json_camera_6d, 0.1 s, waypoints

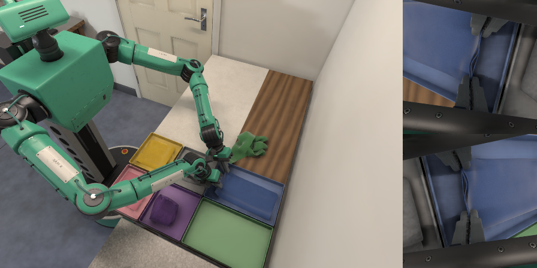R 79 231 1065, 52 57 64, 79 -2 -62, 4. L 116 168 1113, 37 81 45, -79 2 62, 3. Base. Camera 1013, 0 -61 -79
{"right": {"position": [0.079, 0.231, 1.065], "rotation": [0.338, -0.824, 0.454, 0.786, -0.018, -0.618], "gripper": 0.004}, "left": {"position": [0.116, 0.168, 1.113], "rotation": [-0.490, 0.585, -0.646, -0.788, 0.021, 0.616], "gripper": 0.003}, "base": [0.000, 0.000, 0.000]}

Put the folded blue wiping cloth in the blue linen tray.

{"right": {"position": [0.083, 0.232, 1.063], "rotation": [0.337, -0.824, 0.455, 0.780, -0.026, -0.625], "gripper": 0.018}, "left": {"position": [0.119, 0.169, 1.111], "rotation": [-0.492, 0.585, -0.645, -0.782, 0.030, 0.622], "gripper": 0.017}, "base": [0.000, 0.000, 0.000]}
